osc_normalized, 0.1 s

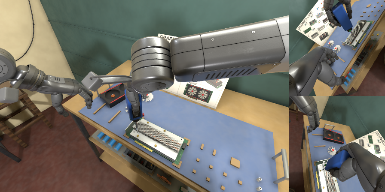R 426 97 209, -2 3 -100, 91 42 -1, 36, tips 14 20 124, 21 71 125, 4 72 125, -12 66 121, -28 67 109. L 412 291 182, 0 0 -100, -65 76 0, 58, tips 15 -10 124, 21 -83 126, 4 -83 125, -12 -84 122, -27 -85 109. Base. Camera 146 16 516, 73 12 -68, 14 -99 -2

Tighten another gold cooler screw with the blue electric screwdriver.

[0.001, -0.001, -0.024, 0.000, 0.000, 0.000, 0.56, 0.009, -0.003, -0.006, 0.000, 0.000, 0.000, 0.000, 0.000, 0.000, 0.000, 0.000, 0.000, 0.000, 0.000, 0.000, 0.000, 0.000, 0.000, 0.000, 0.000, 0.000, -0.21, 0.000, 0.000, 0.000, 0.000, 0.000, 0.000, 0.000, 0.000, 0.000, 0.000, 0.000, 0.000, 0.000, 0.000, 0.000, 0.000, 0.000, 0.000]
